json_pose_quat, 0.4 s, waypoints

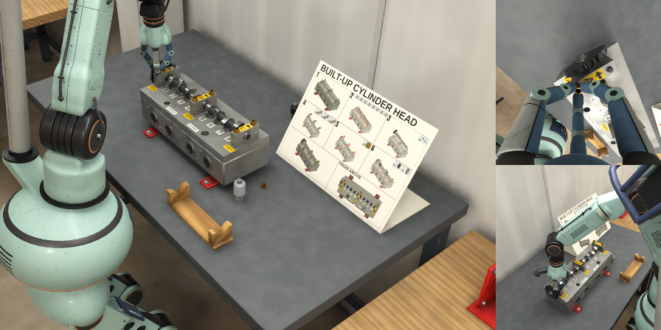R 363 275 1011, 2 5 -100, 45 -89 -4, 8, tips 0 -12 146, 11 6 146, -11 6 146. Base. Camera -476 -1208 1988, 49 61 -62, 79 -62 1
{"arm": {"position": [0.363, 0.275, 1.011], "rotation": [0.023, -0.972, -0.233, -0.018], "gripper": 0.008, "thumb": [0.000, -0.012, 0.146], "index": [0.011, 0.006, 0.146], "middle": [-0.011, 0.006, 0.146]}, "base": [0.000, 0.000, 0.000]}

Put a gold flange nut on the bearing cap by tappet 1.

{"arm": {"position": [0.363, 0.275, 1.012], "rotation": [0.028, -0.979, 0.201, -0.009], "gripper": 0.006, "thumb": [0.000, -0.013, 0.146], "index": [0.012, 0.007, 0.146]}}
